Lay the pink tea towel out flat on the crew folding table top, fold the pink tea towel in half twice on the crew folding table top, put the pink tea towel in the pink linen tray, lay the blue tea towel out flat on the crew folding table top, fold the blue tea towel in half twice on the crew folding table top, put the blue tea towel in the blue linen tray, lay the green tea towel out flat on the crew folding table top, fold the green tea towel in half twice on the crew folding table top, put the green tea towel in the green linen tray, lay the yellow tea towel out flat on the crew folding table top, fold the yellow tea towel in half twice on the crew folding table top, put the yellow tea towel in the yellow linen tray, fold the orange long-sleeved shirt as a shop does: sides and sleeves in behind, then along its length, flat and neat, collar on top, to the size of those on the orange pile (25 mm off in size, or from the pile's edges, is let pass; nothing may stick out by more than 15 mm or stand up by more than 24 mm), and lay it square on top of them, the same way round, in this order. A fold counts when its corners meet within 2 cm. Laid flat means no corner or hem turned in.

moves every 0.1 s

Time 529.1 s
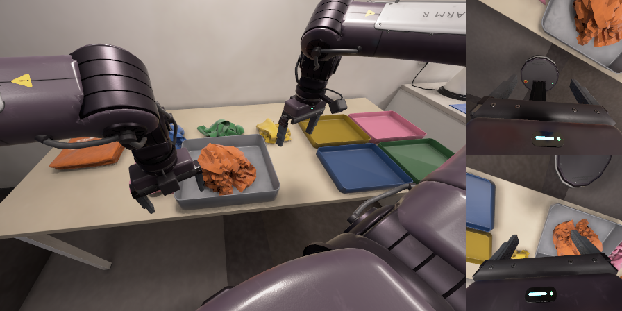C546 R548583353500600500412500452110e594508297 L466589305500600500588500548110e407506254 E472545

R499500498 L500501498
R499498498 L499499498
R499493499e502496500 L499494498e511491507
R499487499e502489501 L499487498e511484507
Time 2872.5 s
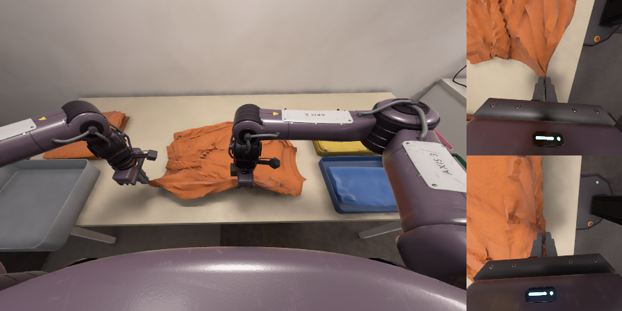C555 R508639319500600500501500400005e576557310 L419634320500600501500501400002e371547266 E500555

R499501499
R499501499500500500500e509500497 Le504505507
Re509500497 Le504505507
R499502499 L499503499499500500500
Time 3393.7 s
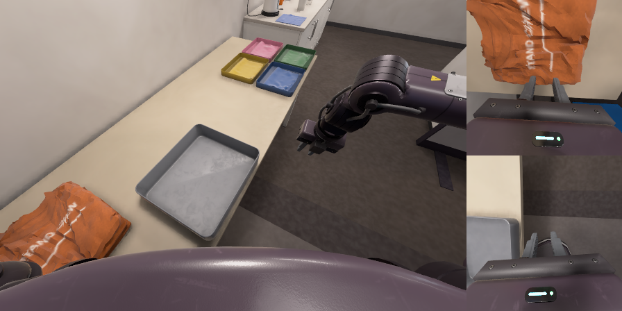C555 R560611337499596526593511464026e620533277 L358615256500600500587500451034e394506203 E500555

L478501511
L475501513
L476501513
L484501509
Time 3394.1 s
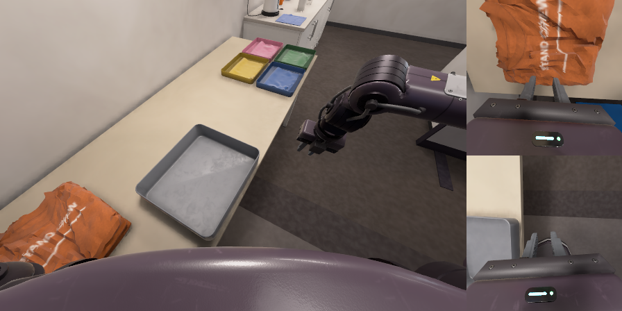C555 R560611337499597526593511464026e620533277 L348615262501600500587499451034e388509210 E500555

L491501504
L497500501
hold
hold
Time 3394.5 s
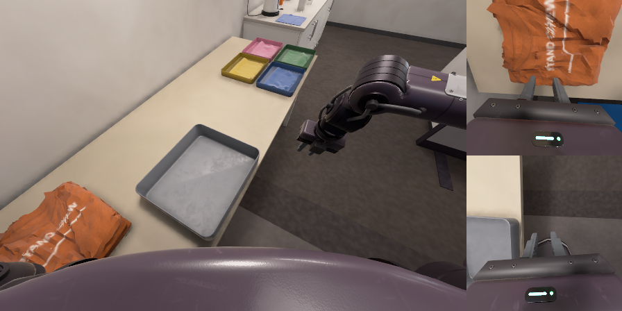C555 R560611336499596526593511464026e620533277 L345615263500600500587500451034e387510212 E500555

hold
L496502497
L491504495500500500494
L483509491
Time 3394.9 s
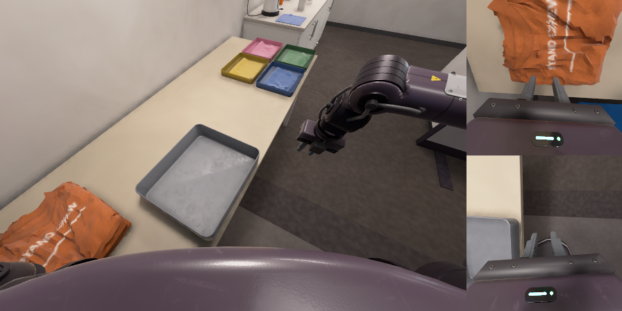C555 R560611336499597526593511464026e620533277 L343616263500600500587500451034e386510212 E500555

L475513488500500500488
L469516486
L467518485501500501482
L468518485
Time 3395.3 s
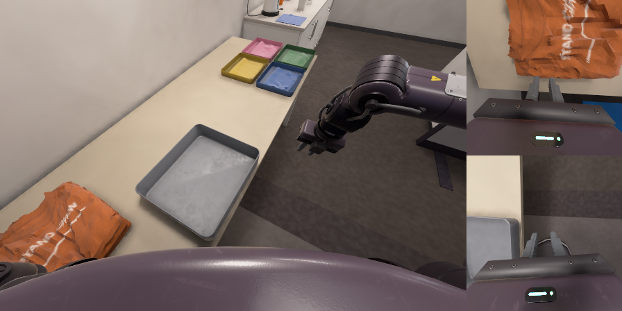C555 R560611336499597526593511464026e620533277 L330623257501600500587500451016e382514216 E500555

L469517485500500501495
L471518486
L475519489
L482520492
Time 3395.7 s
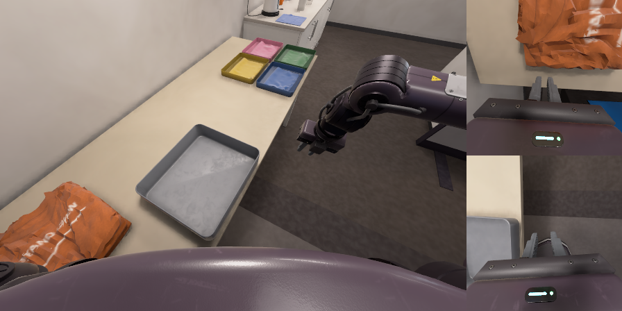C555 R560611337499596526593511464026e621533277 L319629252500600500587500451011e377522222 E500555

L489522495
L493523497
L495522499
L496521499
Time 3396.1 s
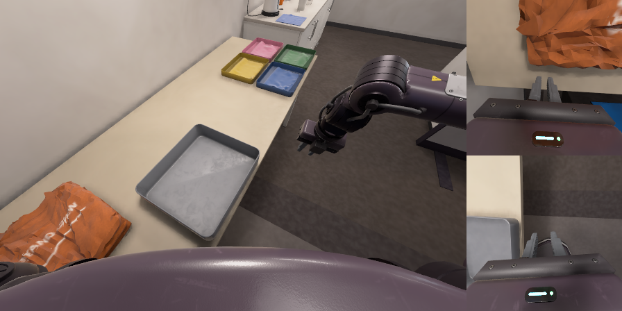C555 R560611336499597526593511464026e621533277 L313640251500600500587500451011e373529226 E500555

L497519499
L500514502
L502509503
L504504505
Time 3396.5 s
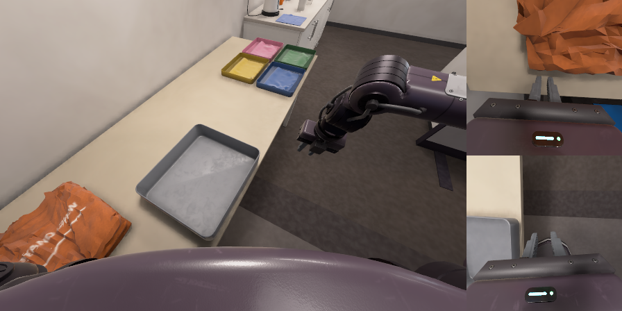C555 R560611336499597526593511464026e621533277 L313647251500600500587500451011e372533228 E500555

L505502506
L505501507
L505501506
L505501505
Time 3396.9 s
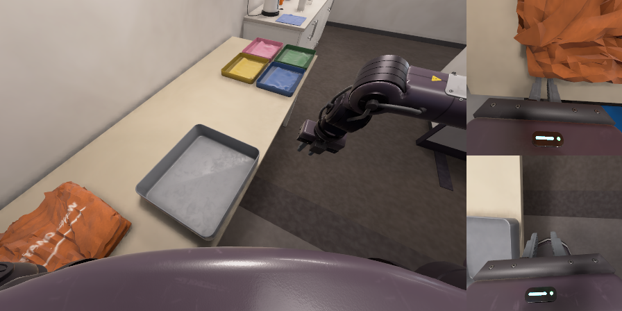C555 R560611336499597526593511464026e621533277 L314647255500600500587500451011e372533228 E500555

L504501505
L503500504
L503501504
hold
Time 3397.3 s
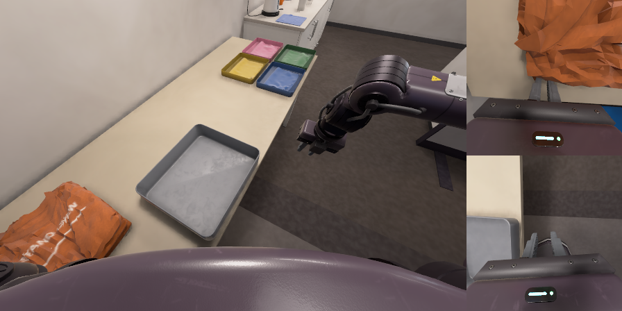C555 R560611337499596526593511464026e621533277 L315647257500600500587500451011e372533229 E500555

L502501500
hold
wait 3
L500501498
L499500496
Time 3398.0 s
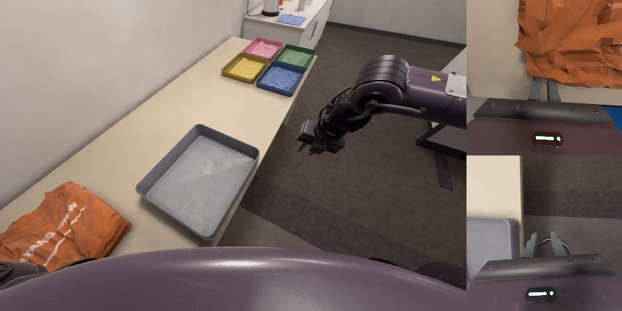C555 R560611336499597526593511464026e620533277 L315647257500600500587500451011e372533229 E500555

L497499491
L496496488500501500500
L497489490500503500500
L500480494500506500500
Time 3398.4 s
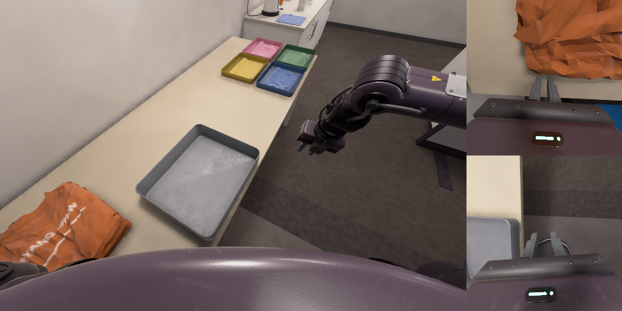C555 R560611336499597526593511464026e621533277 L314645253500600500586500449011e373532228 E500555

L503472499500510500500
L506468502500513500500
L508468504500514500500
L509471507500515500503
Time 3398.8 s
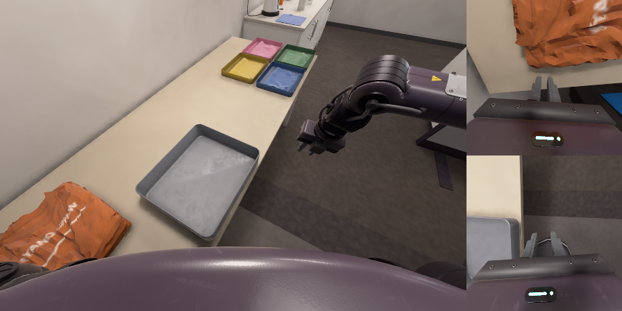C555 R560611336499597526593511464026e621533277 L316631254500600500576500435011e376523225 E500555

L511481509500516500500
L512490510500516500505
L513495511500517500500
L514496512500518500503
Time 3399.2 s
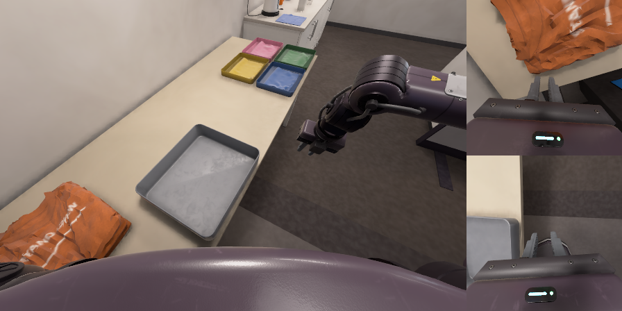C555 R560611336499597526593511464026e620533277 L320625259500600500557500418016e378517226 E500555

L515497513501518500500
L515498512501518500500e503495501
L515498511500518500500e502495502
L514497512500518500505
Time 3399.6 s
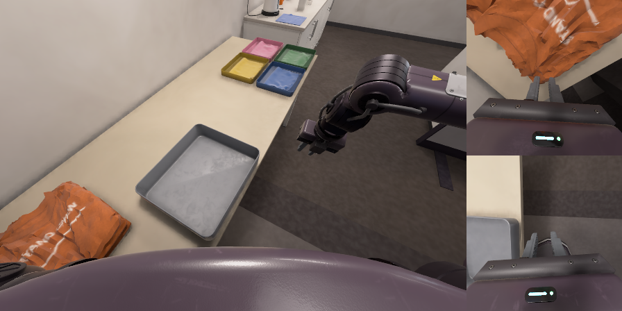C555 R560610336499597526593511464026e620533277 L327624265500600500532500405018e379514226 E500555

L514498512500517500500
L515499512500517500500
L515498512500518500500
L515497512500518500504
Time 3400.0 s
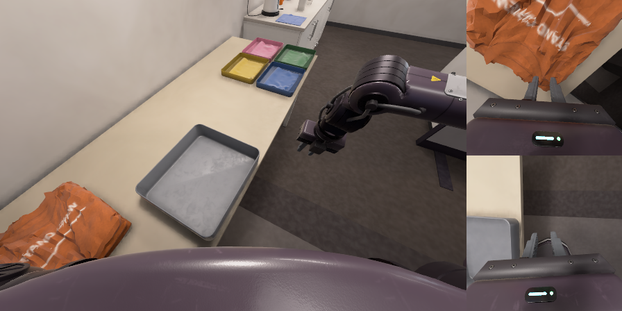C555 R560611336499597526593511464026e620533277 L332623270500600500506500400023e381511228 E500555

L514497512501518500500
L514497512501518499500
L514498513500517500500
L514499513500517500504
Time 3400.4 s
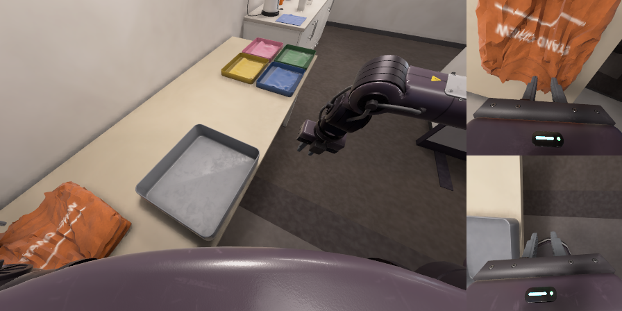C555 R560611336499597526593511464026e620533277 L338622276500600500479500402027e382509230 E500555

L514499512500518500500
L515498512500518500500
L515497511500518500500
L515497511501518500504
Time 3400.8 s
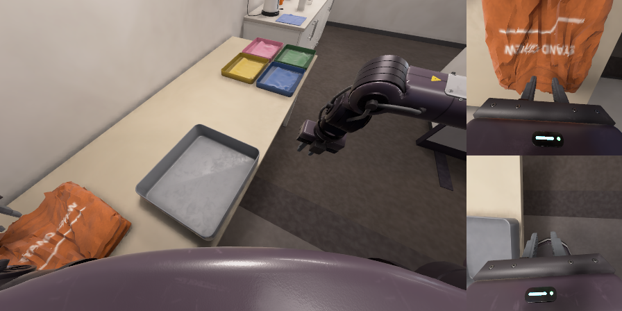C555 R560611336499597526593511464026e620533276 L344621282500600500453500412031e383506233 E500555

L515498512501517500500
L514500512500517500500
L514501512500518500500
L513503512500518500500
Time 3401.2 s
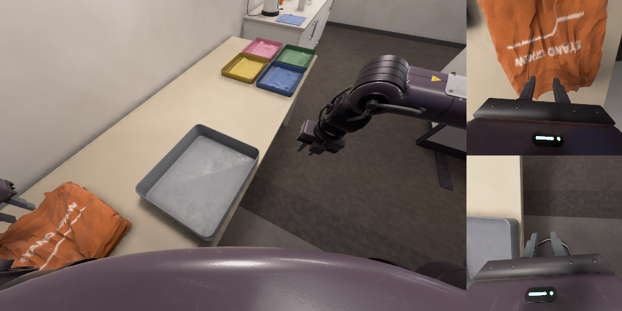C555 R560611336499597526593511464026e620533276 L350621288500600500431500428035e384505236 E500555

L513503512500518500500
L513503510500516500500
L508501506501510500500
L503500501
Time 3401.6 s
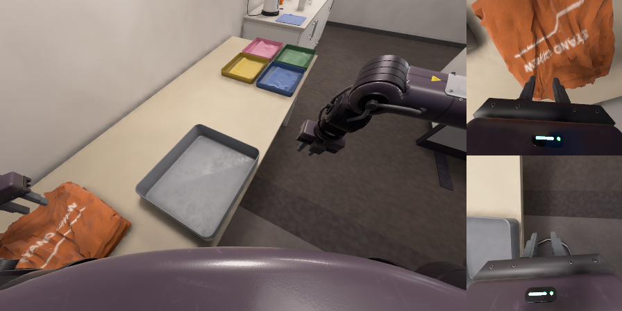C555 R560611336499597526593511464026e620533276 L355622292500600500416500445035e384505239 E500555

hold
L501500499500500500500
hold
L501501499
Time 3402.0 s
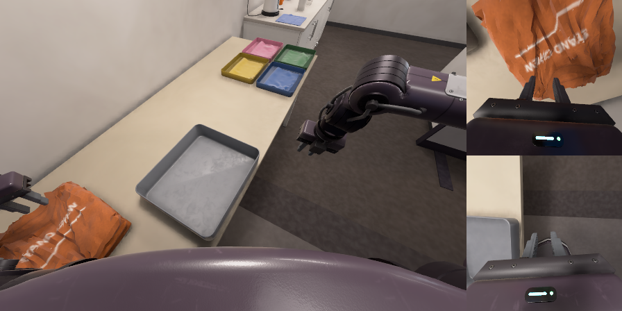C555 R560611336499596526593511464026e620533276 L355621292501600500416501446035e384505239 E500555

L501501499500501500500
L506502504500507500500
L511503509500514500500
L514504512500518500500
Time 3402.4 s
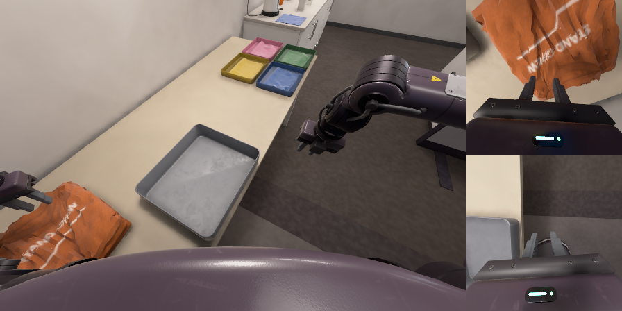C555 R560611336499596526593511464026e620533277 L357622294501600500411501455035e384505241 E500555

L515503512500518500500
L515503511500518500500
L514503511501518500500
L514503512501518500500
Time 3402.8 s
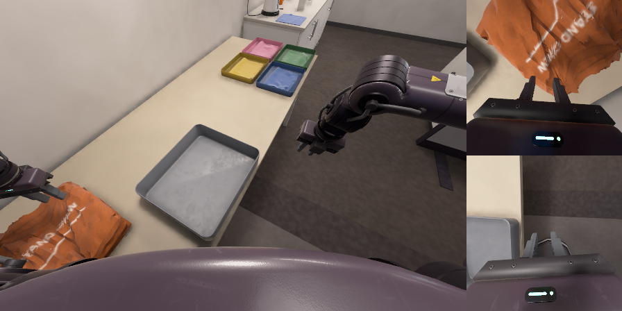C555 R560611336499597526593511464026e620533276 L363624300501600500402501481035e384504245 E500555

L514503512500518500500
L514503512500518500500
L515503512500517500500
L515504512500517500500
